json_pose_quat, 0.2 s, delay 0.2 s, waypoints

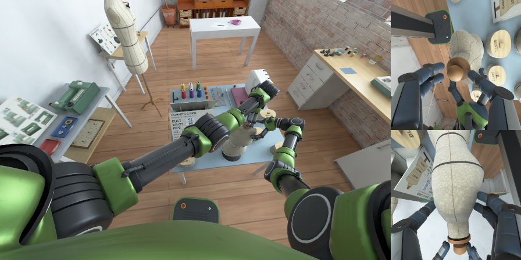R 588 -317 354, -17 80 -57, -98 -20 0, 72, tips 0 -46 146, 12 46 147, -12 40 147. L 582 -266 453, -30 6 -95, 94 -17 -30, 44, tips 0 31 145, 12 -29 146, -12 -30 146. Base. Camera 104 2 1096, 52 5 -85, 9 -100 0
{"right": {"position": [0.588, -0.317, 0.354], "rotation": [0.291, -0.687, 0.560, 0.361], "gripper": 0.072, "thumb": [0.000, -0.046, 0.146], "index": [0.012, 0.046, 0.147], "middle": [-0.012, 0.040, 0.147]}, "left": {"position": [0.582, -0.266, 0.453], "rotation": [0.118, -0.757, -0.635, 0.097], "gripper": 0.044, "thumb": [0.000, 0.031, 0.145], "index": [0.012, -0.029, 0.146], "middle": [-0.012, -0.030, 0.146]}, "base": [0.000, 0.000, 0.000]}

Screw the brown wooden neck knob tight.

{"right": {"position": [0.588, -0.317, 0.353], "rotation": [0.291, -0.687, 0.560, 0.360], "gripper": 0.057, "thumb": [0.000, -0.037, 0.145], "index": [0.012, 0.036, 0.146], "middle": [-0.012, 0.032, 0.146]}, "left": {"position": [0.581, -0.263, 0.456], "rotation": [0.051, -0.318, -0.937, 0.137], "gripper": 0.043, "thumb": [0.000, 0.031, 0.146], "index": [0.012, -0.030, 0.147], "middle": [-0.012, -0.029, 0.146]}, "base": [0.000, 0.000, 0.001]}
